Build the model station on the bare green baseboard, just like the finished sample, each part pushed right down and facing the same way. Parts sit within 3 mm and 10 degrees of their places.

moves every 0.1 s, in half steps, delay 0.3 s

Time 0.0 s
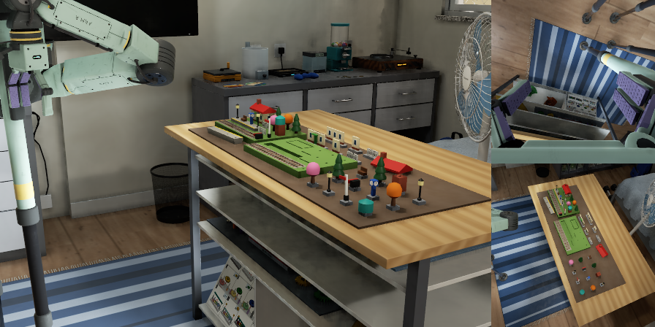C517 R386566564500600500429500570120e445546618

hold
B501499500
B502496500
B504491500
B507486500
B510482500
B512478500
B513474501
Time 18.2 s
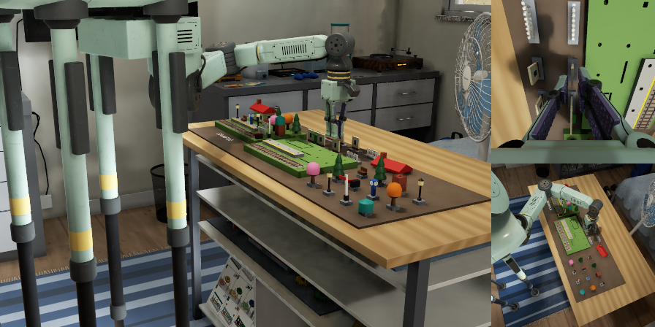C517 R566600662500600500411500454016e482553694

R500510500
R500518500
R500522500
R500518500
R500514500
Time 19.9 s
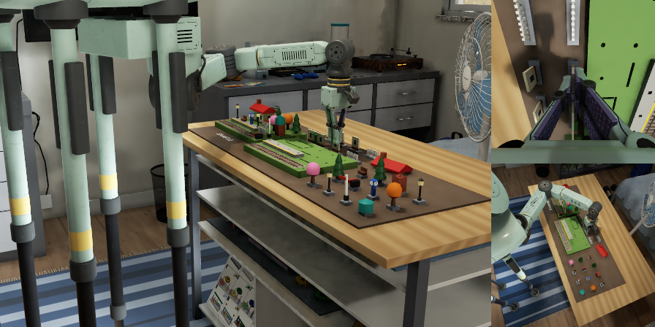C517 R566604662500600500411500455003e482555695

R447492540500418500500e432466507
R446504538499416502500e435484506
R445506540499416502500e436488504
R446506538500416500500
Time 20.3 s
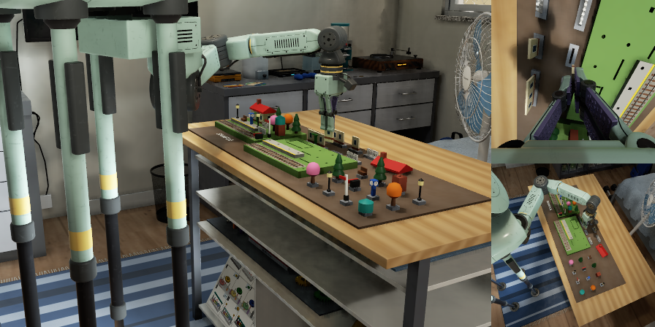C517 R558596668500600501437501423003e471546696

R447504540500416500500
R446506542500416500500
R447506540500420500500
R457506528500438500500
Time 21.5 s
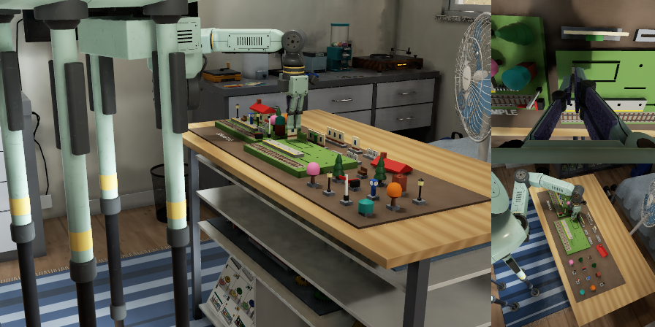C517 R535600684500600500548500412003e446542695

R498512499500498500500
R498512499
R500510500
R500512500
R500510500
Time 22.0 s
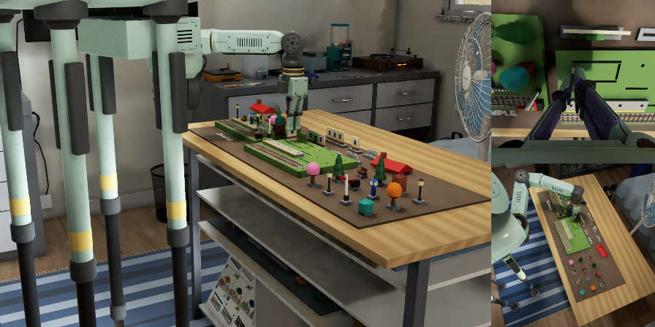C517 R535601684500600500548500412003e446542695

R500506500
hold
hold
R500504500500500500514
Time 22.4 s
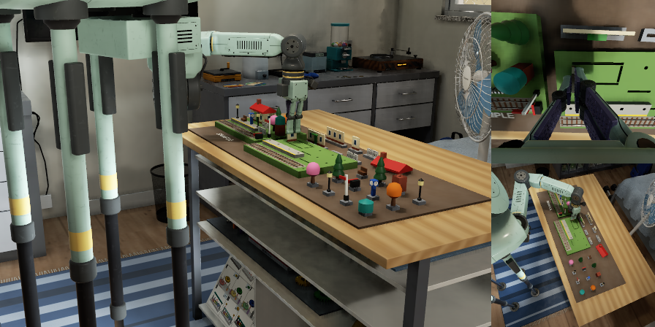C517 R535603684500600500549500413003e446543695

R500504500500500500506
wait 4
R500492500
R500476500
R504458500500504500504
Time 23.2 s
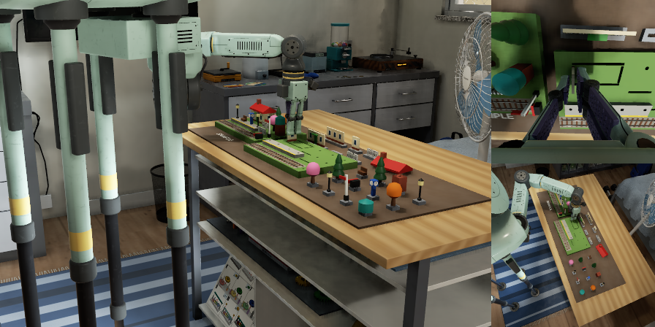C517 R535604684500600500549500413012e446543695

R518448495500516500500
R535452488500534500500
R555468483500556500500
R571488477500570500500
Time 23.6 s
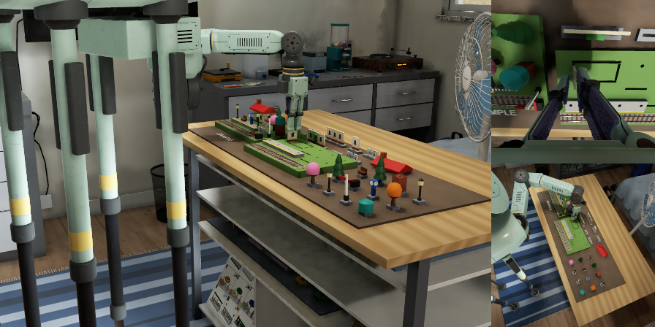C517 R535599684500600500548500412012e446541695

R581498475500578500500
R579504476500578500500
R576506477501578498500
R578510478501578498500
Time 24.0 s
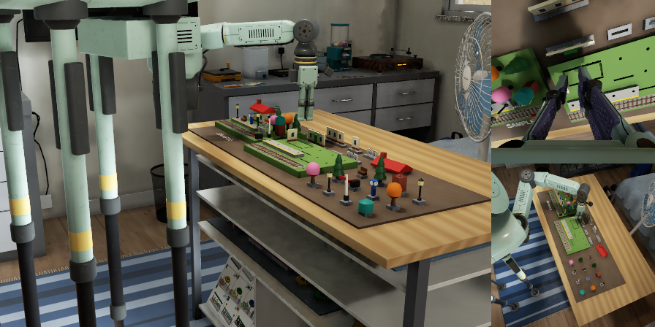C517 R546592680500600500514500401016e457540696

R579512476501578498500
R577516475501578498500
R574520476501576498500
R566524479501568498500
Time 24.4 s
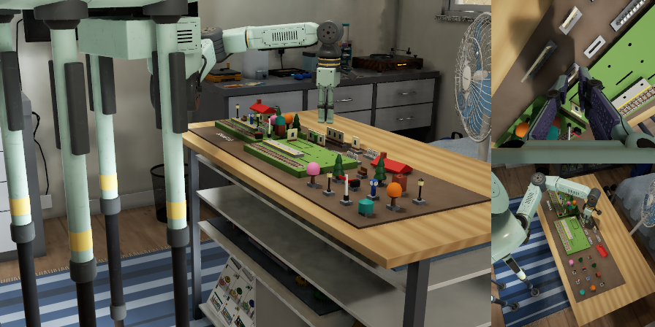C517 R562593676500600500458500409016e475543695

R550528485500550500500
R528526494500528500500
R513516497501512498500
hold
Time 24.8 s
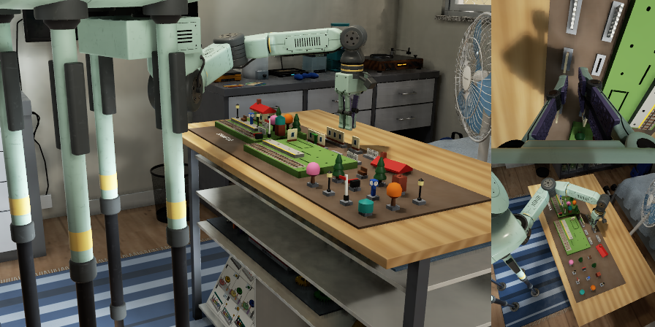C517 R578597671500600500418500443016e490547691

hold
hold
R499510502
R499518502
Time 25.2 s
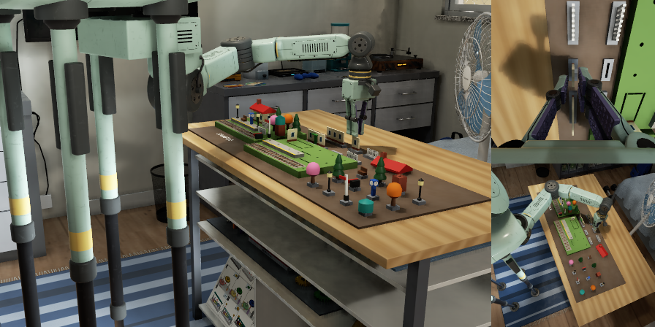C517 R581601669500600500411500454016e494548690

R500520500
R501516498
R501512498
R500508500500500500484
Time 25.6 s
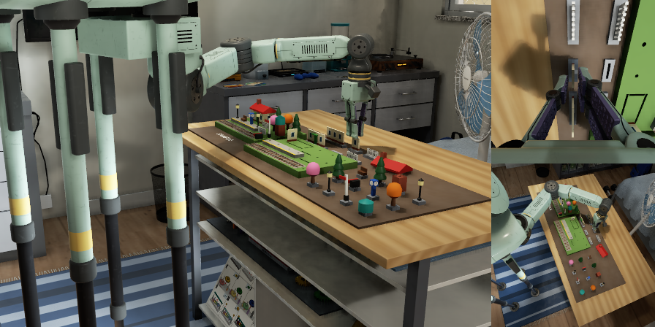C517 R581602670500600500411500454016e494549690

hold
R500502500
hold
hold
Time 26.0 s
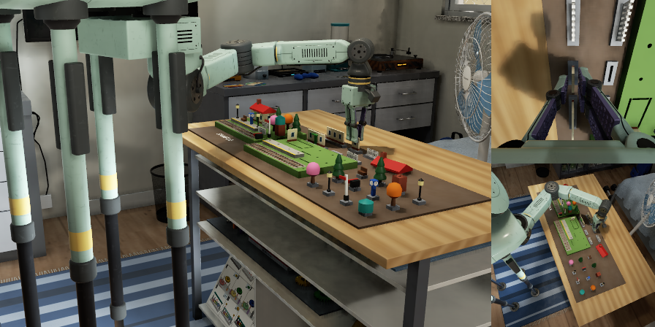C517 R581605670500600500411500454016e494551690

hold
R500496500
R500476500
R496456500500494500500e496488500
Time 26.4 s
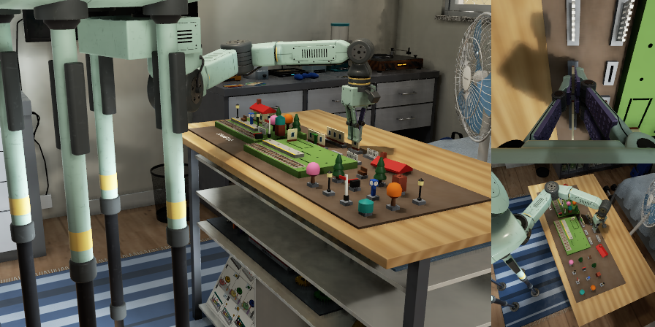C517 R581605670500600500411500454003e494551690

R475450497500470500500e479480505
R453460495500444500500
R441474493500426500500
R437486491497418501500
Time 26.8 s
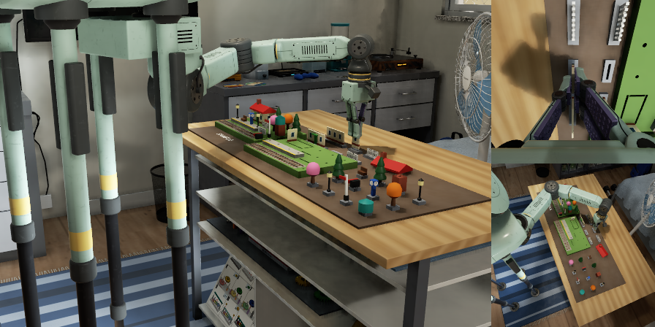C517 R581601669500600500412500453003e494549690

R436492490497414501500
R435494492499414502500
R435498492499416502500
R435502492499414502500
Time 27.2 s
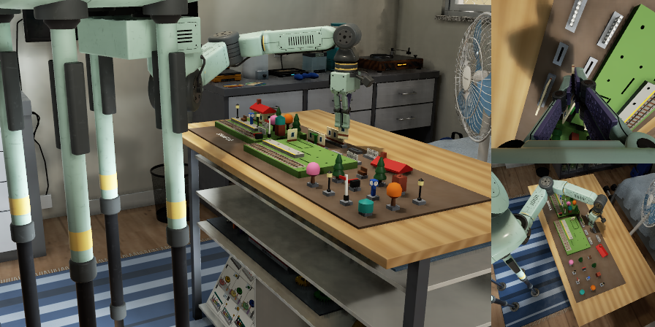C517 R570595668501600500444501417003e483545693

R436506490500414500500
R437510491500420500500
R453520492497438501500
R469524496497460501500
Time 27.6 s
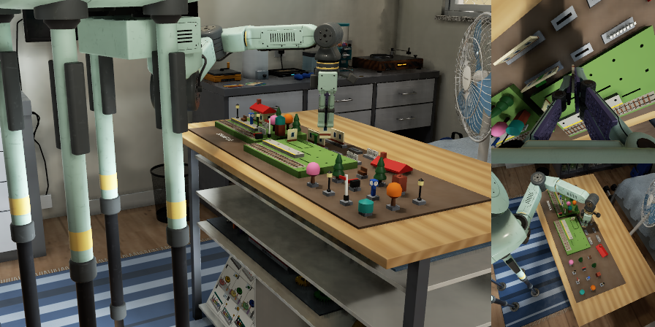C517 R557594666500600500502500400003e471540695

R486520497499480502500
R496512500
R500506500
hold
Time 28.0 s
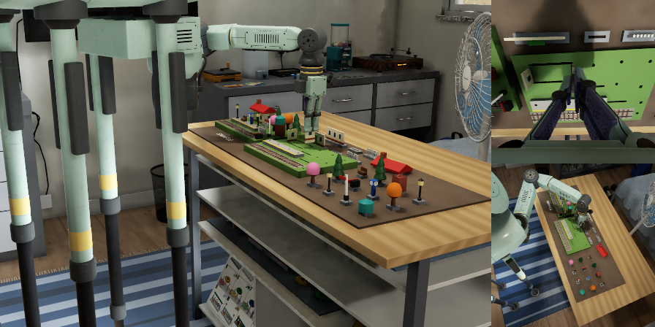C517 R546598665500600500547500412003e461539695

hold
hold
R500502500
R500508500
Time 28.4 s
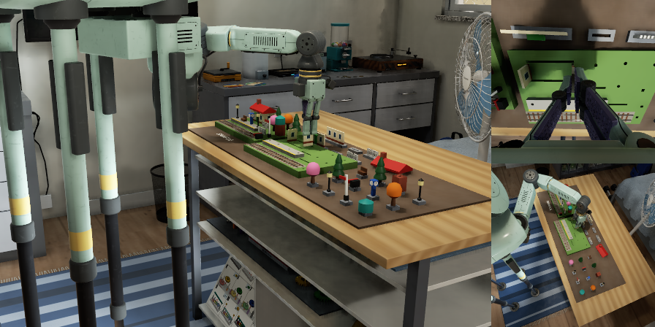C517 R546599665500600500548500412003e461539695

R500512500
R500512500
R500510500
R500512500
R500512500e498514504
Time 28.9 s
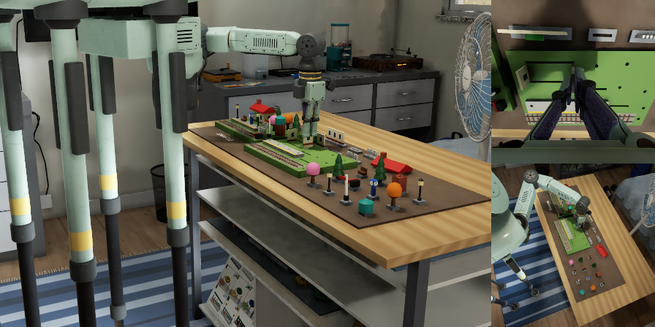C517 R546601665500600500548500412003e461539695

R500508500
hold
hold
R500500500
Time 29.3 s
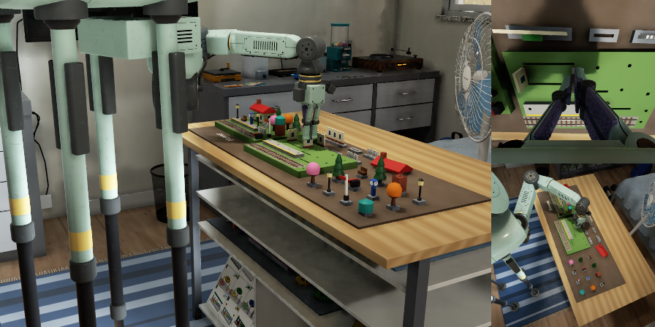C517 R546603665500600500548500412003e461541696

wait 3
R500500500500500500514
R500500500500500500506
hold
hold
R500496500
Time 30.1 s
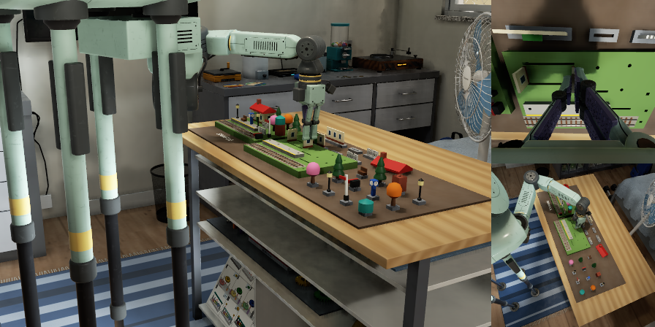C517 R546603665500600500548500412004e461541696

R498480499
R499462502500496500504
R506450510500484500500
R516452521500470500500
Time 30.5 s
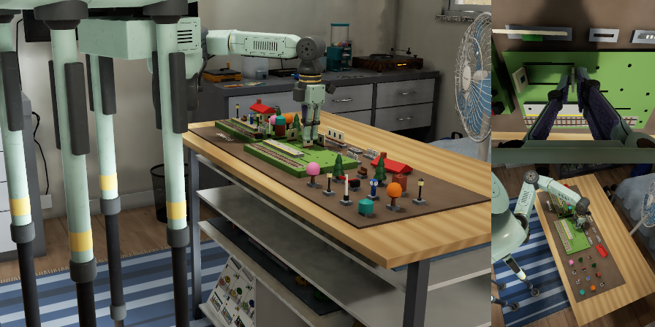C517 R546603665500600500548500412012e461541696

R530468535500450500500
R539486544500432500500
R540500549500424500500
R540504549500422500500
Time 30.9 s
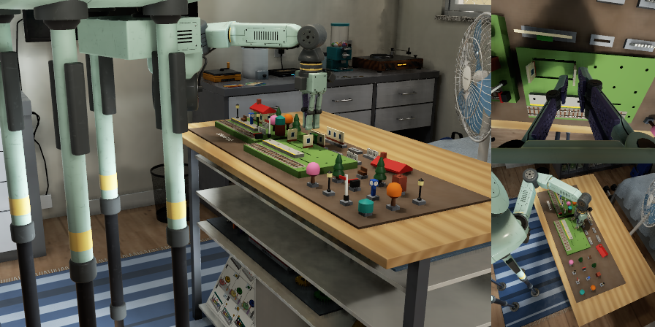C517 R547594667500600500557500418016e461536695

R539508548500424500500
R540510546503426499500
R541514547503426499500
R540514545501426498500
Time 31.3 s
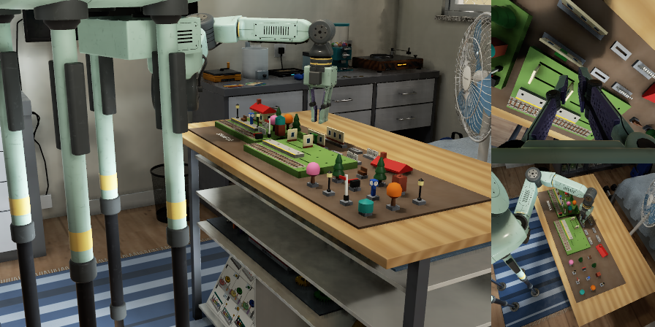C517 R555592676500600499591500458016e467533693

R538518545501428498500e535510497
R533522541501436498500
R525528530500452500500
R514526516500472500500
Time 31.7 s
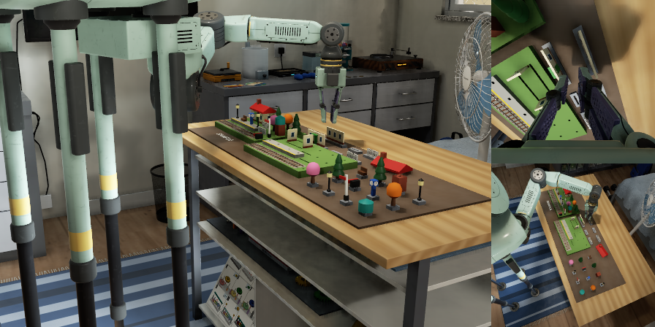C517 R565595687500600499599500517016e475532692

R506516505503488499500
hold
hold
hold
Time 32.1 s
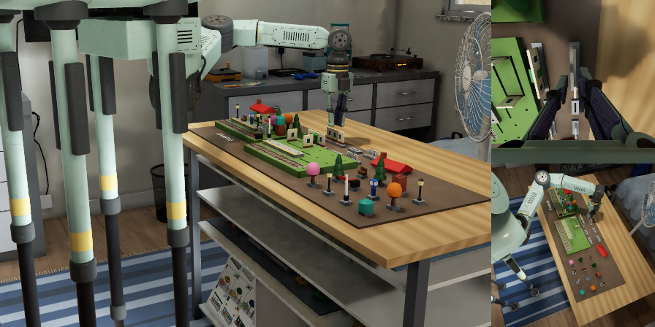C517 R569600693500600499590501545016e479534691

R500510500
R500518500
R499520502
R501516503
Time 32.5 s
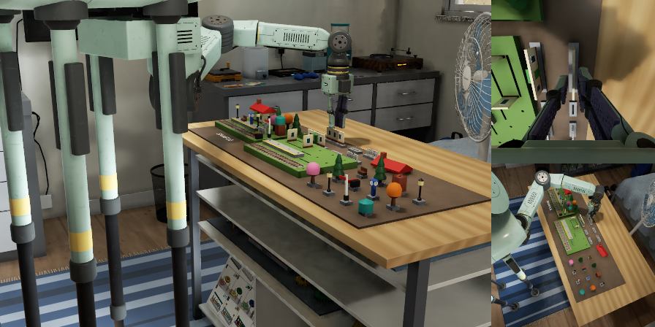C517 R569601693500600500589500546016e479534692

R502512501
R500508500500500500484
R500504500
R500502500
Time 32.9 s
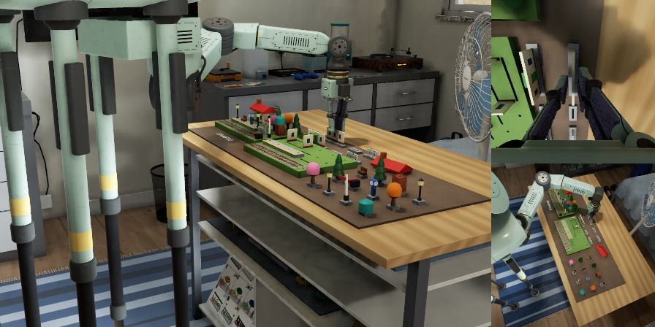C517 R569604693500600500589500546016e479536692

hold
hold
hold
R500496500
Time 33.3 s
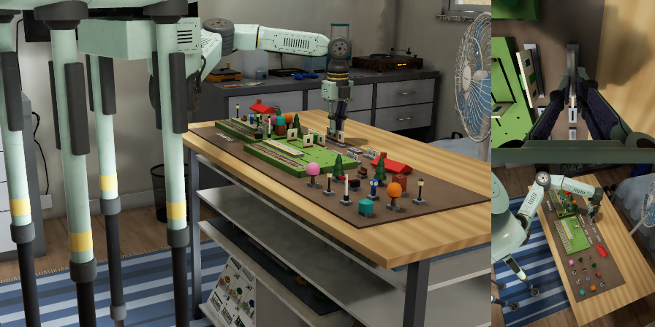C517 R569605693500600500589500546004e479537692

R498478499
R493458496
R469438480
R445436462499498502500e447476503
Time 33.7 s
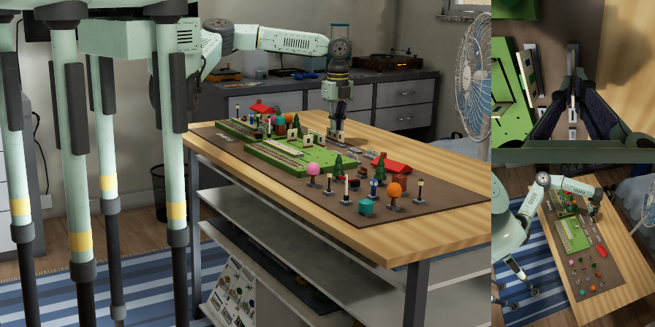C517 R569605693500600500589500546003e479536692

R422448446e424490509
R410474438497496501500e419494507
R417506443e425496503
R431530455e443506503
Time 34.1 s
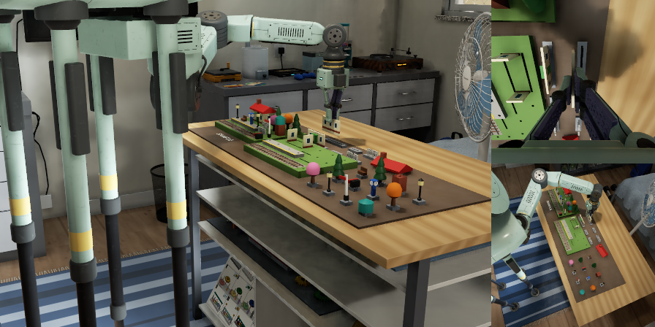C517 R564594689501600501589499546003e473531692

R461542474
R486540488
R497526496
R500514500
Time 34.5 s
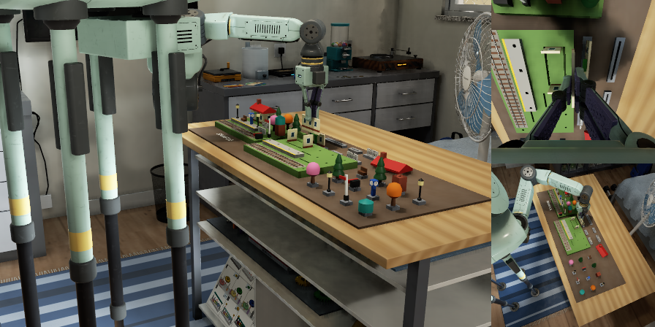C517 R547593678501600501588499548003e458530693

hold
hold
hold
R500502500500498500500
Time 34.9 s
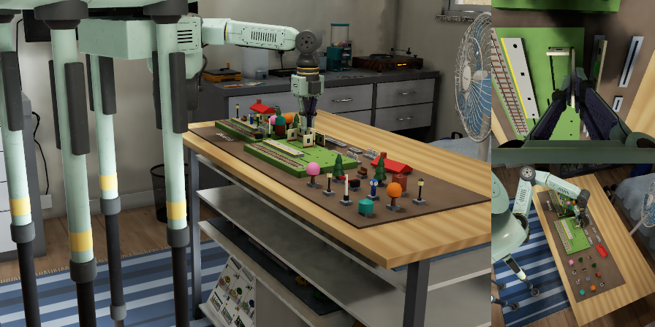C517 R545599677500600500588500548003e457533694

R497506501
R497508501
R497508501
R498508499
R498510499
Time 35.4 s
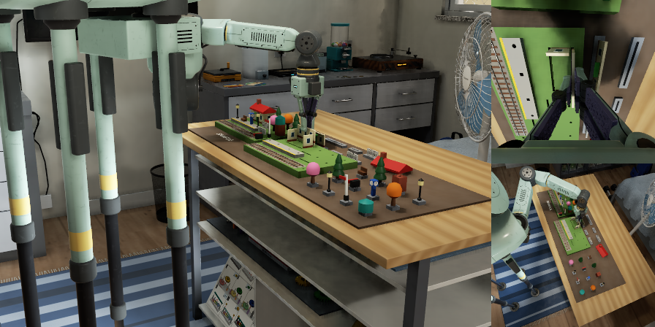C517 R545600677500600500587500549003e456533694

R500512500
R500512500
hold
hold
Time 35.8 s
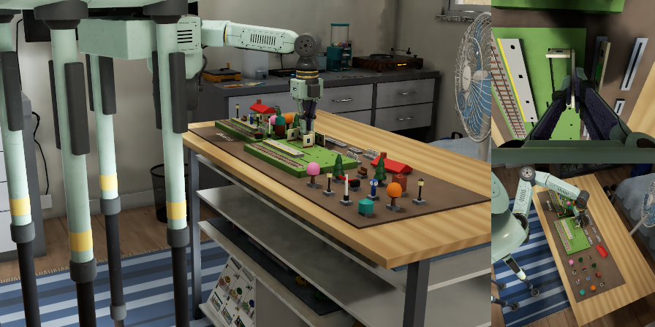C517 R545602677500600500587500549003e456534694

R500500500
hold
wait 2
R500500500500500500514
R500500500500500500506
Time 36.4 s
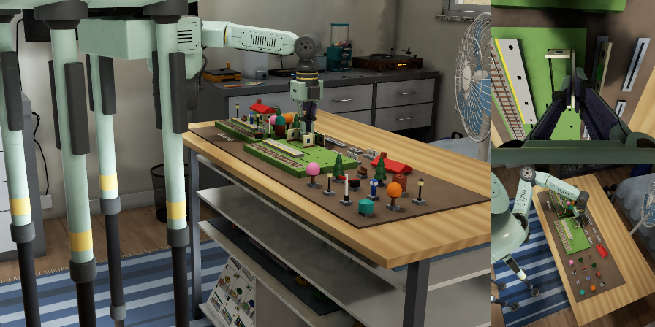C517 R545603677500600500587500548003e456534694

hold
hold
R500494500
R500480500
R503466504500500500512
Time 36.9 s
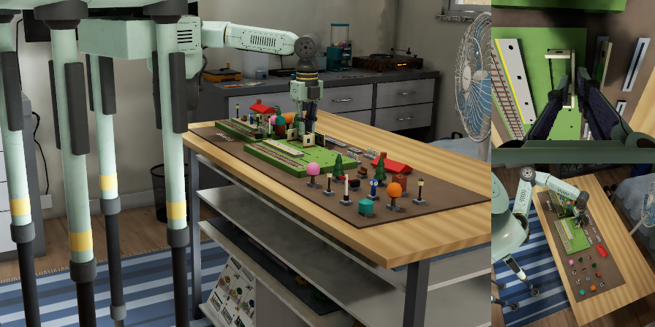C517 R545603677500600500587500548012e456534694

R511458510500502500500
R523466520
R537494534500504500500
R540520537500504500500
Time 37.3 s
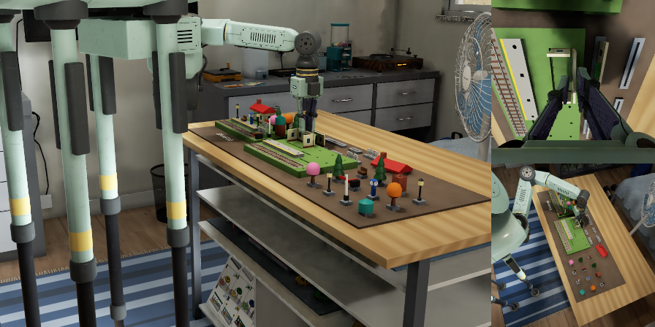C517 R545599677500600500587500548014e456532693

R526532524
R510526512
R501514503
hold
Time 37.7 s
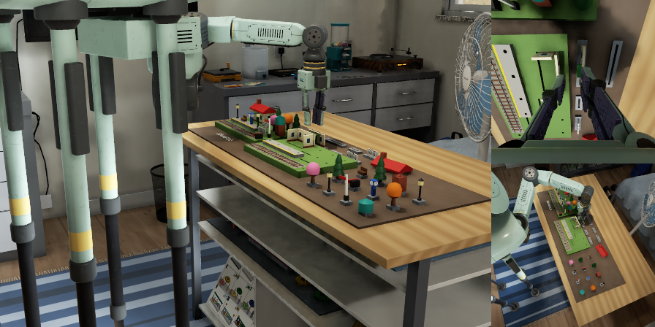C517 R551597683500600500589500546024e462533693

hold
R500500500
R500504500
R502516501
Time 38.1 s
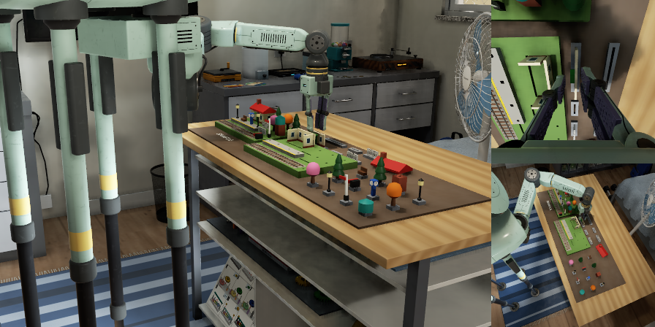C517 R553600684500600500589500546024e463535694

R502524501
R500522500
R498516499
R500510500
R500506500500500500476
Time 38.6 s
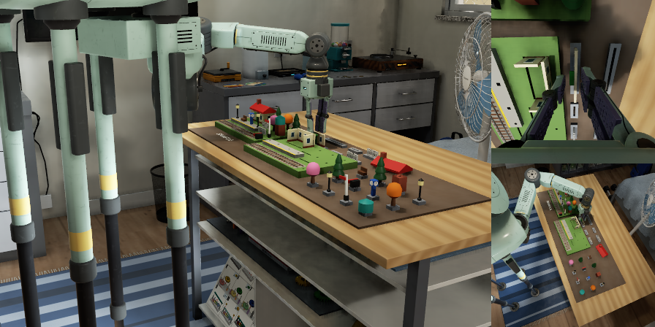C517 R553603685500600500589500546024e463536694

hold
hold
hold
hold
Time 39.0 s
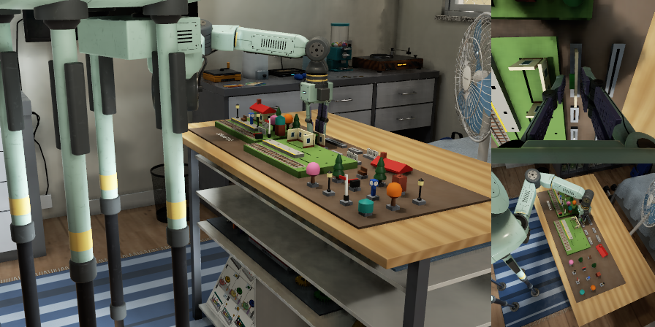C517 R553606684500600500589500546023e463537695

hold
R500492500
R498470499
R489444490
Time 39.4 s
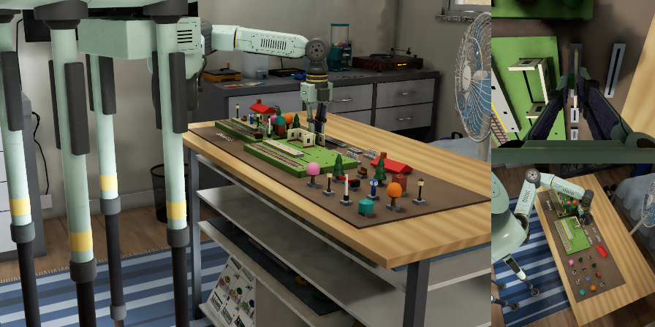C517 R553606684500600500589500546011e463537695

R467418472
R448408456499498502500e453468490
R434410452499496502500e446490496
R434434454e446496496
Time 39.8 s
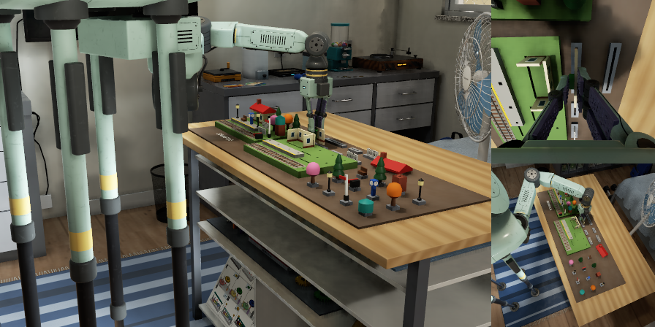C517 R552600684500600500589500546011e462534694

R445480462499498502500e455500496
R464528473e473512500
R484570488e488532510
R496584498
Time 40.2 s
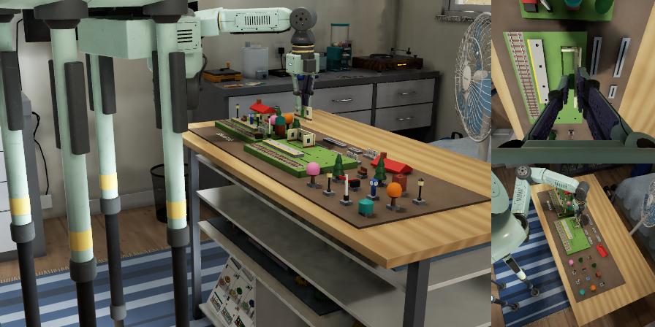C517 R540582675501600501588499548011e451529692

R500572500
R500546500
R500526500
R499512502
